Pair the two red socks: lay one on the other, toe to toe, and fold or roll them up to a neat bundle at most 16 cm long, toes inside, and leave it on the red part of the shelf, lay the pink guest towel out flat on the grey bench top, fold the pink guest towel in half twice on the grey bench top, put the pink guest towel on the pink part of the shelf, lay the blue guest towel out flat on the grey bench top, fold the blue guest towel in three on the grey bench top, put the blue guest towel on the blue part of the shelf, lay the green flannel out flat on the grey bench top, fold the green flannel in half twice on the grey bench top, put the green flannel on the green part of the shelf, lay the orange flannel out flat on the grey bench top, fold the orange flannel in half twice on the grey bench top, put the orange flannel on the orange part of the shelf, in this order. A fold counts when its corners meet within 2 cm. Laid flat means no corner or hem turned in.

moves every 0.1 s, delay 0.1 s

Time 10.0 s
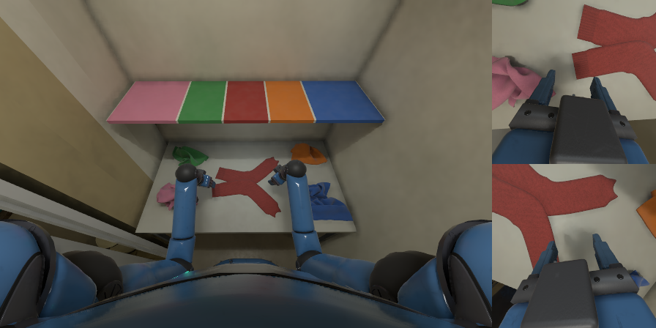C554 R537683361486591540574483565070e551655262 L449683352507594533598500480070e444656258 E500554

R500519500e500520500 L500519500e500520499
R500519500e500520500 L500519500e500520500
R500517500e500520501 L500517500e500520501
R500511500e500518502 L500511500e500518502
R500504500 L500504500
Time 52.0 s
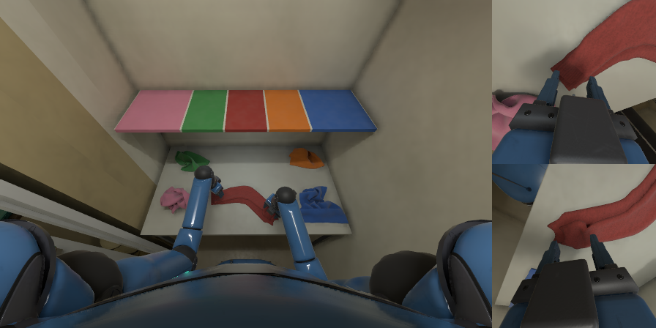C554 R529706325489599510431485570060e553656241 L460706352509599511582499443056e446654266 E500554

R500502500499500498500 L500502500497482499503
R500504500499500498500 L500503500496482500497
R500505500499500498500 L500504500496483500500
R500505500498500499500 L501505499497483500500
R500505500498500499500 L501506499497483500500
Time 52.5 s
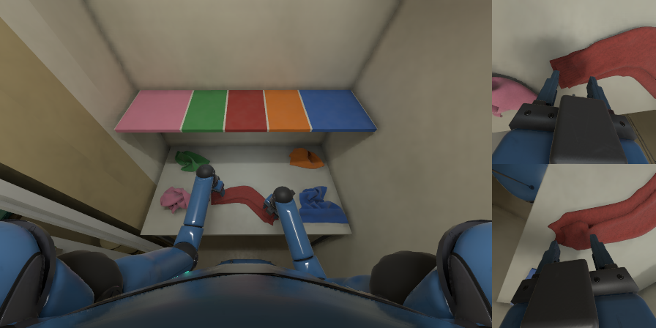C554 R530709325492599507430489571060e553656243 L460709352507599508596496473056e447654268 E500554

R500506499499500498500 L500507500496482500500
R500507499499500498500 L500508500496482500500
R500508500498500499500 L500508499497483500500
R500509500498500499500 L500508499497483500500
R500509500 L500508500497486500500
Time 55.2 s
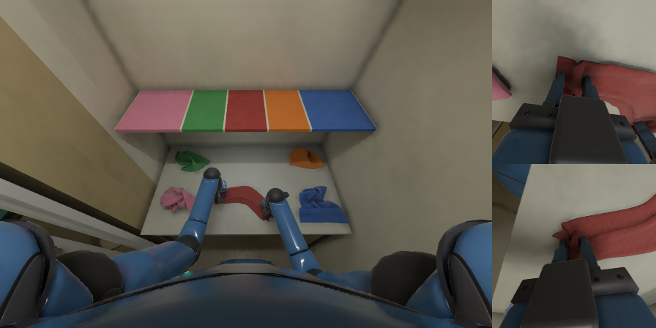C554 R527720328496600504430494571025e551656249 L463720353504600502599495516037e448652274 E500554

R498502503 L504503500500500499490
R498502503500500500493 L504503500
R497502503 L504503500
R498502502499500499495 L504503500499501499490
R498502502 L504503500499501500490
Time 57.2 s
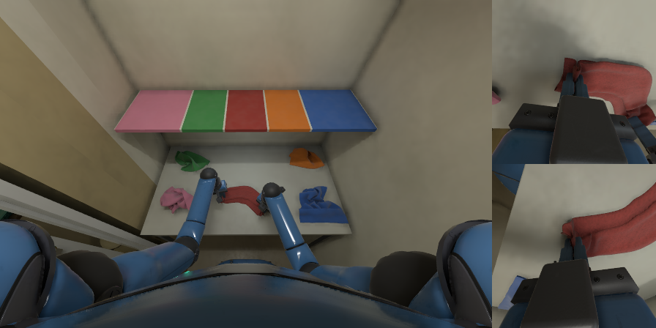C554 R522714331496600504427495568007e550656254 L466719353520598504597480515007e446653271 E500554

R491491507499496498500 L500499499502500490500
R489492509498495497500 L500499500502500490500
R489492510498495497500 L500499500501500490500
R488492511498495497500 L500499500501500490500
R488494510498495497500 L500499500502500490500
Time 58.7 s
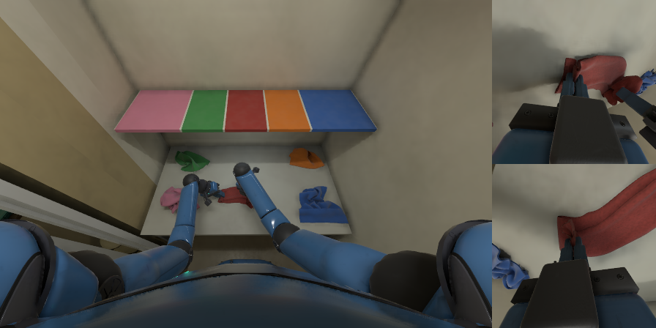C554 R503710348520598492413521545007e530645285 L466719353552585509584447513007e442654269 E500554

R490509506497496494500
R491510505497498494500
R493509504498498494500
R495507502498498496500
R498504500
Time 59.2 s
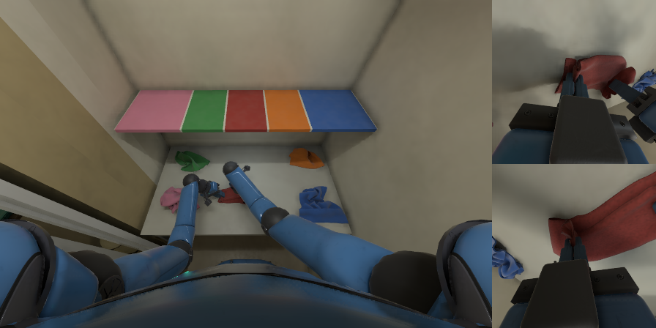C554 R498715351531594488414533538007e521637294 L466719353552585509584447513007e442654269 E500554

hold
hold
hold
R500500500500500500504
R499500501
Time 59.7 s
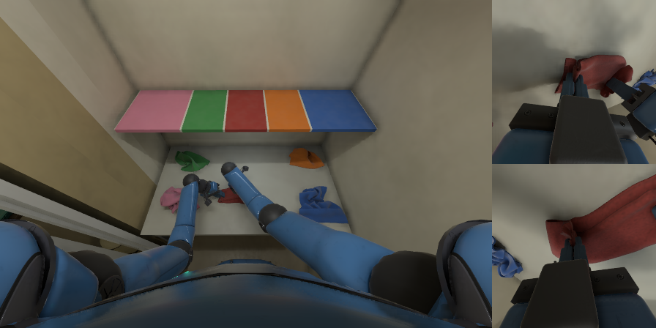C554 R498716351532594488414534537007e521636294 L466719353552585509584447513007e442654269 E500554

R498499501500500500516
hold
R499498500500500500526
R499495501501500502500
R499487501502501505500
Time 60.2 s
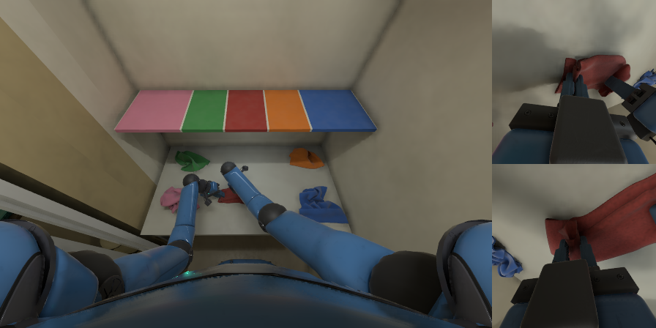C554 R497715351531594488414533538033e521637294 L466719353552585509584447513007e442654269 E500554

R500476501504502508500
R501471501505503510500
R501476500504503511500
R502483500504504512505
R506488500505505512500
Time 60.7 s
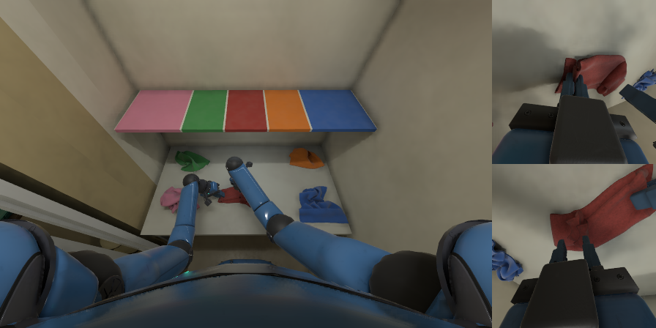C554 R497703352514599495411515543033e530645285 L466719353552585509584447513007e442654270 E500554

R511492499506506513500
R516494498506506513500
R520494497505506513497 L501500499
R524494498506506513500
R528495497506506513500
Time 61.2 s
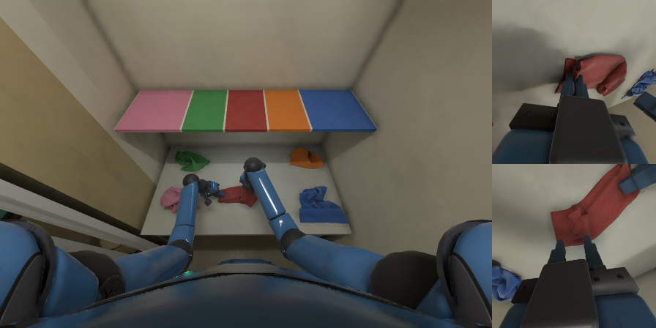C554 R505698351489599506416488553038e542652273 L466719352552585509584447513007e442654269 E500554

R532495496505506513507
R535496496505505512500
R535498496505505511500
R531500496505505509500
R525500497504504507500
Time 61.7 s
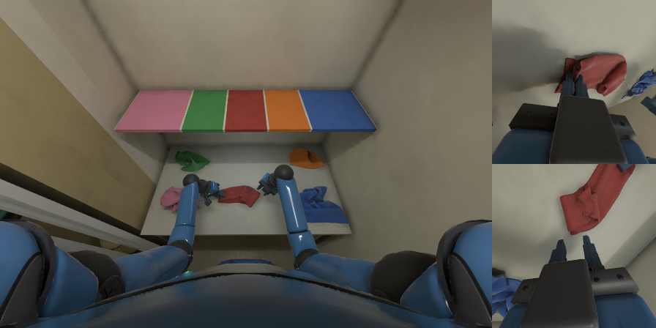C554 R523696349468593518428464559035e551655259 L466719352552585509584447513007e442654269 E500554

R516500498502502505500
hold
R501501500
hold
hold
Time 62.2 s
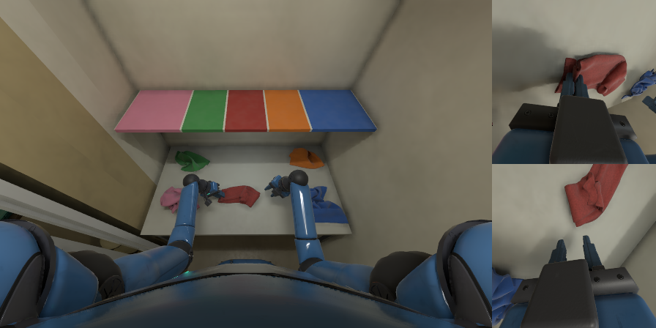C554 R529697348463591521432458560035e552656256 L466719352552585509584447513007e442654269 E500554

R504500499 L500497500500500502500
R508500499 L501493501500501504500
R513500499 L503490501501502506500
R516500498 L505489501501503507500
R518500497 L507487500500504509500
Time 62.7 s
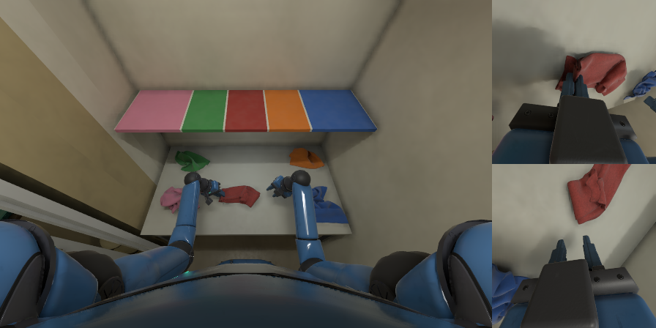C554 R533697347463591521432458560035e552656256 L467716353546588508588453511007e444654268 E500554

R519499497 L508486501500504510500
R519499498500501500500 L509486501500504510500
R518498499499503500500 L510486500499505510500
R519498499498504501500 L512486500499505510500
R520497499498505501500 L515486501500506510500
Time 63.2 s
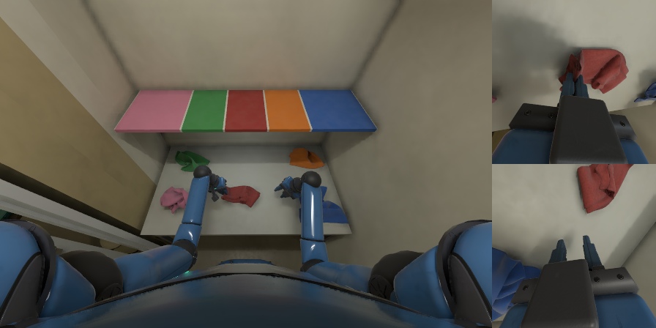C554 R543696346463591521434459562035e554656256 L472708353529595505595470504007e447653271 E500554

R520496498498506501500 L517486500500506510500
R518495498498506501500 L519487499499506510500
R514496499498505501500 L519489499499507511500
R511497499497505501500 L519493500499507511500
R506498499498504501500 L519497500500506511500
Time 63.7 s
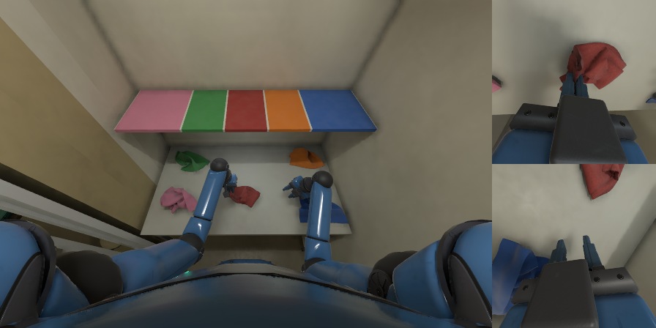C554 R553694346463590522441460570035e555656257 L481702353510599502599490492007e453651276 E500554

R502499500 L519500498501506511500
R500500500500501500500 L520502497502506511500
L521504497503507512500
L520506498503507512500
L519507498503506512500
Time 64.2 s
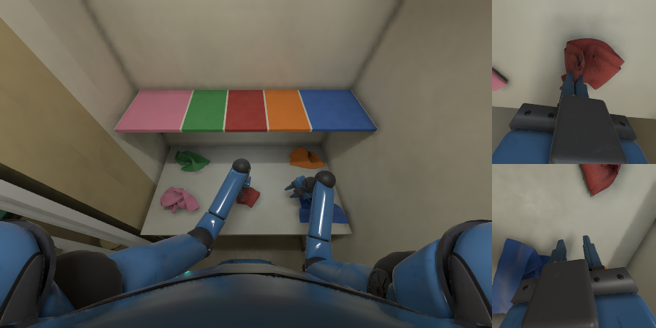C554 R554694345463590522444460573035e555656257 L492703352488599505597512480007e462649279 E500554

L517507497503506512500
L515509496503505512500
L513511496503504511500
L511512496502504510500
L508511497502504509500
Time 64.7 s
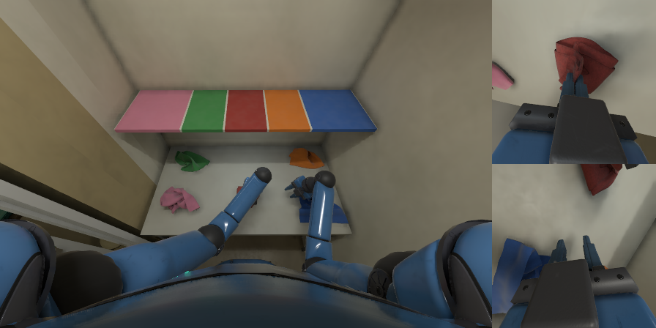C554 R554694345463591522444460573035e555656257 L501708350468594512590535473007e471646280 E500554

L506508498502503506500
L503504499501501503500
hold
hold
hold
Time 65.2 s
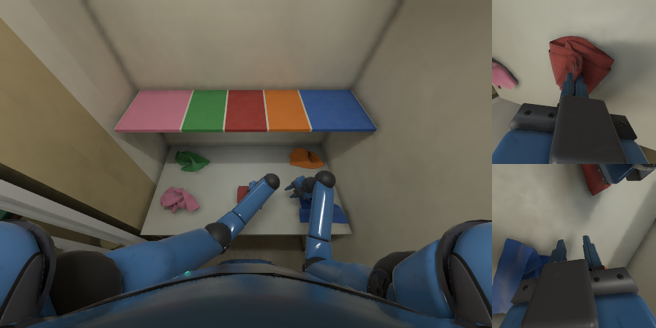C554 R554694345463590522444460573035e555656257 L503711349461591515586542471007e474644281 E500554

hold
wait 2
L501502500
L502504500
L503504500
L503505500
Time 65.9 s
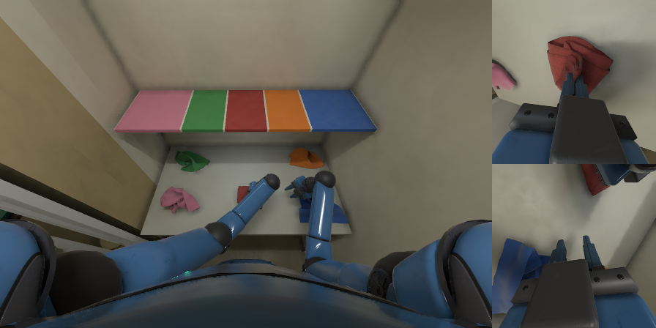C554 R554694345463590522444460573035e555656257 L503712349461591515586542471007e475644282 E500554

L503504500
L502503499500500500505
L502502499
L502501499500500500514
hold
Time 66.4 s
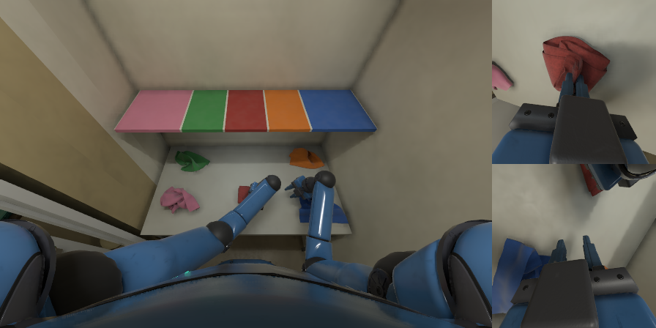C554 R554694345463590522444460573035e555656257 L505714349461591515586542471021e476643282 E500554

L500499499500500500509
L501498499
L502497499
L503493498499500496500
L504487497499500493504
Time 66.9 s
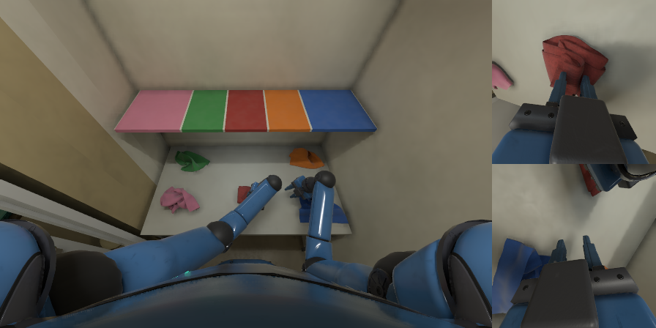C554 R554694345463590522444460573035e555656257 L506712348463592515587540471030e475644281 E500554

L505480497499500492500
L506476497499501491500
L504477498500501490500
L500481499500501489500
L492485501501501488500
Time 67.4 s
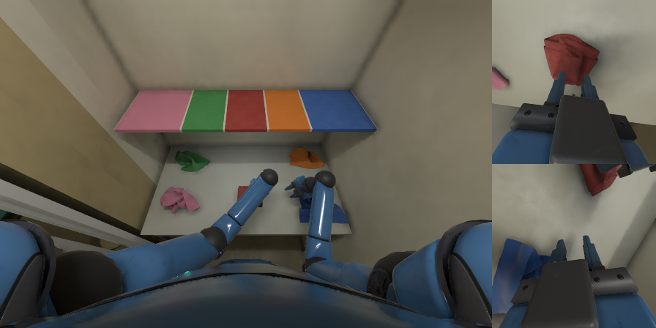C554 R554694345463590522444460573035e555656257 L508701347480597515592523469034e469648277 E500554

L483488503502501487504
L473489504502501486500
L466490504502501486500
L462493505502501487500
L462495505502501488504
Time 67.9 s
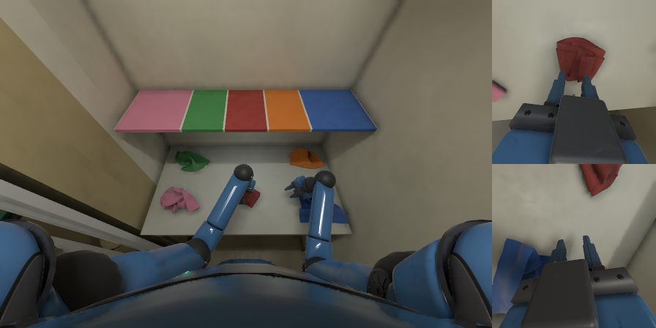C554 R554694345463590522444460573035e555656257 L493695349506598518595500468038e455653269 E500554

L467496505502501491497
L475498504501500494500
L487499503501500497500
L496500501501500499500
hold
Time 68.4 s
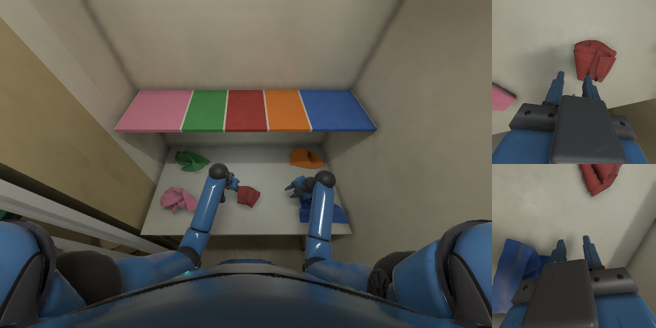C554 R554694345463590522444460573035e555656257 L482694351517596520594490467035e449654265 E500554

hold
hold
hold
R497500502500499499504 L498499496501503501500
R494500504500498498503 L496499493503506502505
R490501507500497497500 L494500489506509502500
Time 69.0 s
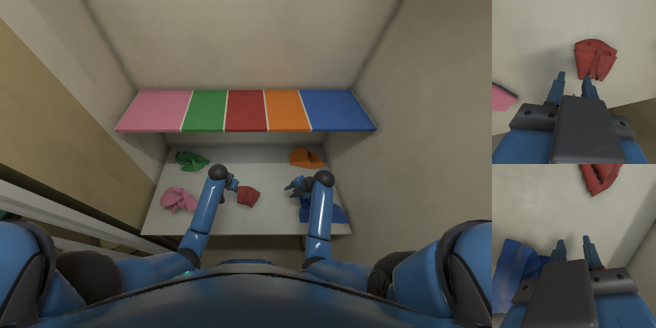C554 R552694346464591521442461572035e555656257 L481694350516596522592493462035e449655262 E500554

R487501508500496496505 L493499487508511503509
R485502509501495496500 L492500484509513503500
R485502510501495496505 L493500483510514504504
R485502511500496495500 L494501482510514504500
R485503510500496495500 L495502482509514504504
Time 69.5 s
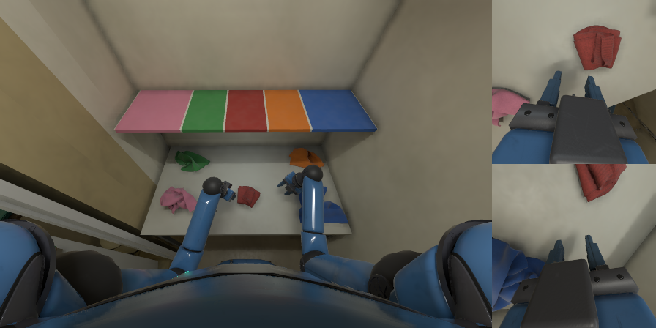C554 R545695352470594519434466566043e554655263 L477694341517593534580507441048e444656247 E500554

R485504510501495496500 L495502482509514504500
R485504509501495496504 L496501483510515504505
R484504509501495495500 L497501483510515503500
R484503509501495495500 L497501483509514503504
R484503508500495496500 L497501483509514504500
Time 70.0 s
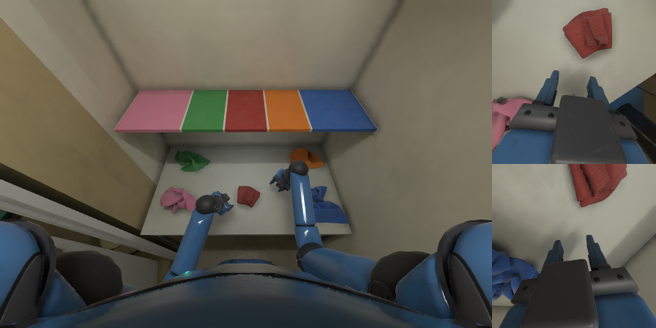C554 R536698357477596518425471559047e552654268 L475695332522587544560524424061e439654230 E500554

R484504508500496496505 L498501483510514504504
R484504508501496496500 L499502483510514504500
R485505507501495495500 L499502483510514504504
R485505507501495495500 L499502483509514504500
R484504507500495496503 L499502483509514504503
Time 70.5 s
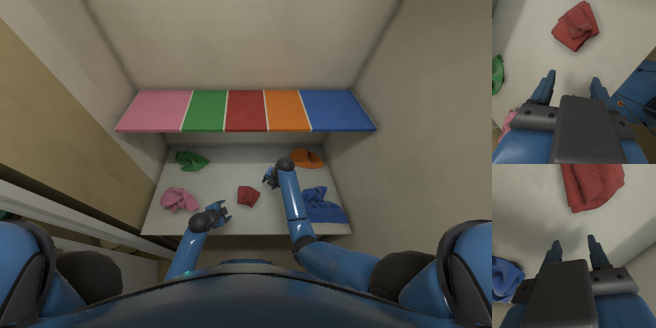C554 R528700361484597516418478552052e548652273 L474696322529580553536542417069e434650215 E500554

R484505507500495496500 L500503483510514504500
R483505508500496496500 L501504482511513505503
R482506507499496497500 L503506481511512507500
R481505507499496497500 L506508480511511507500
R481506507499496497500 L508511480512511507500
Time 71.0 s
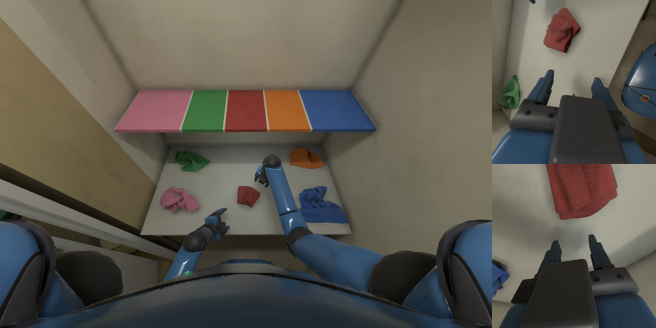C554 R518703365490598514412484545055e544650280 L475699312534572561510561422075e427643203 E500554

R480507507499496497500 L508513480512511507505
R480508507499496497500 L510514481512511507500
R482508507499496497500 L511514482511511508503
R484509506499496497500 L512514484511511507500
R487509504500496497500 L511514486512511507500
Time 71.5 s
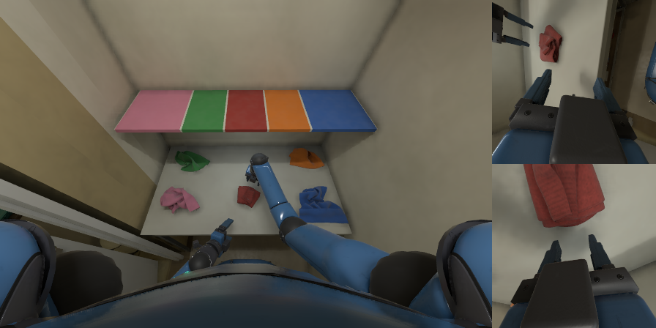C554 R508708369495599511408491538055e538645288 L481706302538563568485577438083e407639209 E500554

R491510502500497497500 L510514490512511507500
R495511500499497497500 L509513495510509506500
R498513500499498498500 L507513499506505503500
R500514500499499499500 L506513502503502500505
R500514498 L505513504502500499500
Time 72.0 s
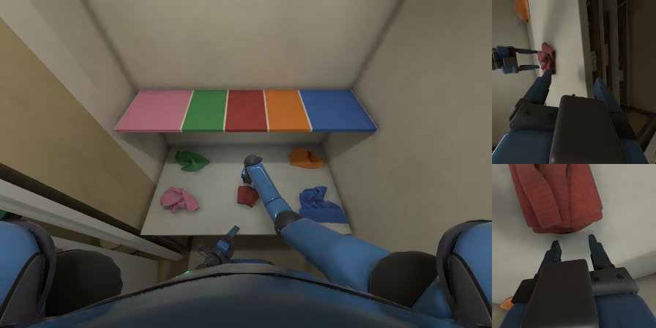C554 R505715370499600509406496534055e535643291 L485714300543555572472584453083e403641220 E500554

R500513497500500499500 L503512505
R500511497 L502509506501500500500
R500508498 L500506505501500500497
R500504499499500500500 L500503503
hold
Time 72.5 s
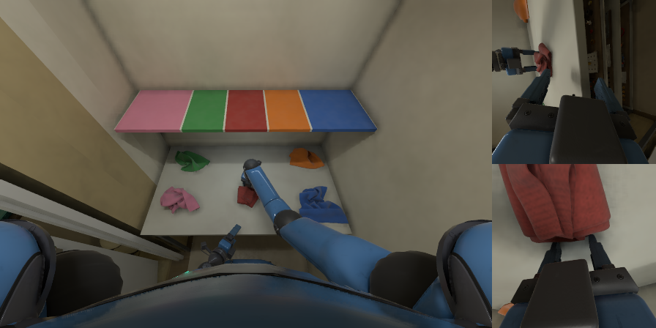C554 R505720369500600509406497534055e534642292 L486719303543553573472585455088e407644220 E500554

L500500500500500500507
hold
hold
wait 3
R499500497
R498500494
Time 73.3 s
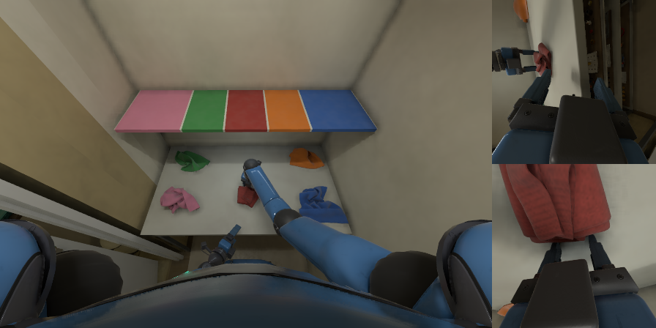C554 R505720369500600508406497534055e534642291 L486719303543553573472585455085e407644220 E500554

R497500490499499500500
R495500487
R494501485499499500500
R494501484499498500500
R495501483
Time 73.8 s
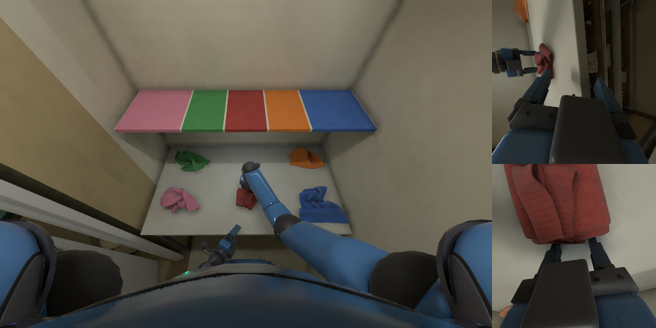C554 R502720362500600507406498533055e534645286 L486719303543553573472585455085e407644220 E500554

R494500484499499500500
R494500484499498500500
R494500484499498500500
R493500484
R493500484499499500500
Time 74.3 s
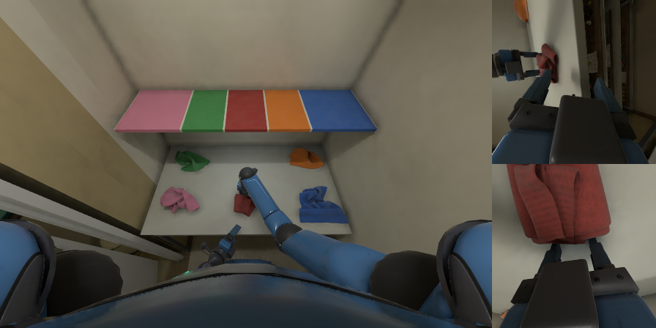C554 R499720353500600506405498530055e535649279 L486719303543553573472585455085e407644220 E500554

R494500484499498500500
R495499485499498500500
R495499485
R494500484499499500500
R493500484499498500500
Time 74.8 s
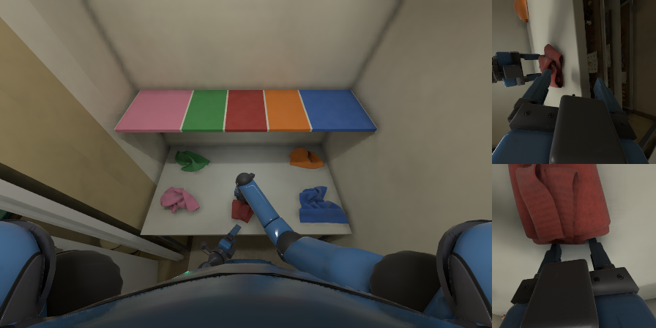C554 R496720345500600504404499528055e536651273 L486719303543553573472585455085e407644220 E500554

R494499484499498500500
R495499484
R495500484499499500500
R494501484499498500500
R493501484499498500500
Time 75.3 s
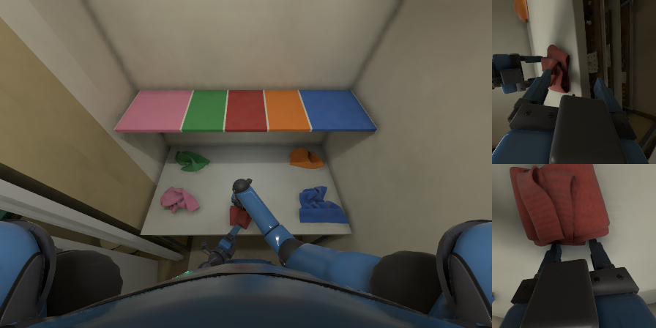C554 R493720336500600503403499525055e537652268 L486719303543553573472585455085e407644220 E500554

R494501484499499500500
R495500484499499500500
R495500483499498500500
R494501483499498500500
R494500484499499500500
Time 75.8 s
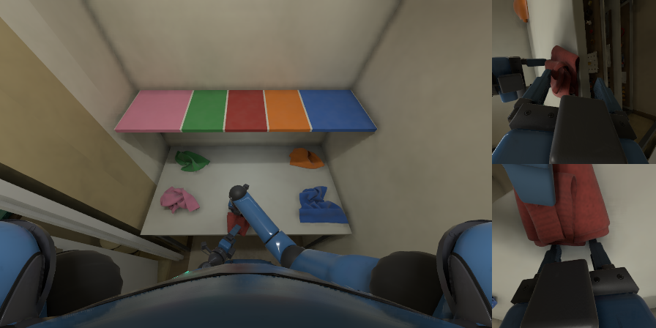C554 R489720327500600501402500521055e539654263 L486719303543553573472585455085e407644220 E500554

R495500486499499500500
R497500489499499500500
R498500492
hold
R499500499
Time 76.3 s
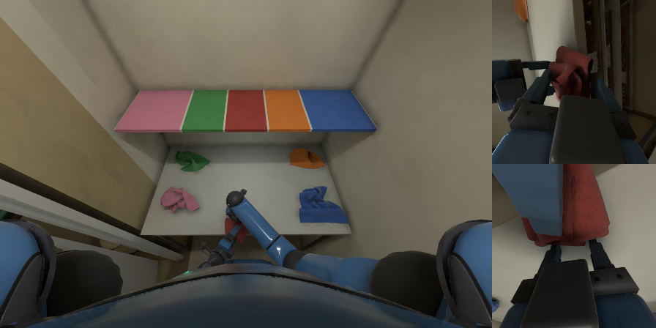C554 R487720321500600500402500520055e540654261 L486719303543553573472585455085e407644220 E500554

hold
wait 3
R500500499
R500500497
R500500495
R501500494
